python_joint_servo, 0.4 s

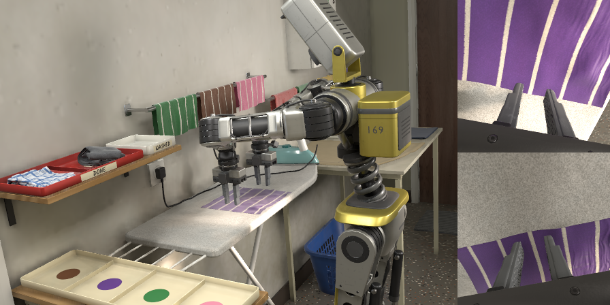R joints 88 37 -111 92 88 -68 -35, 465 -176 914, 0 1 -100, -100 -1 0, 30. L joints 87 16 -109 82 89 -70 -23, 467 47 914, 0 0 -100, -100 -1 0, 30. Torso joints 490. Base. Camera -519 1482 1513, 55 -80 -24, -84 -54 -10
right.servo_j([1.543, 0.649, -1.933, 1.608, 1.538, -1.187, -0.615])
right.gripper.move(0.030)
left.servo_j([1.513, 0.281, -1.896, 1.428, 1.561, -1.229, -0.406])
left.gripper.move(0.030)
torso.move(0.490)
base.move(0.000, 0.000, 0.000)

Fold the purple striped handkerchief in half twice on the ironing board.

right.servo_j([1.524, 0.630, -1.939, 1.588, 1.524, -1.178, -0.600])
left.servo_j([1.493, 0.278, -1.902, 1.416, 1.548, -1.215, -0.410])
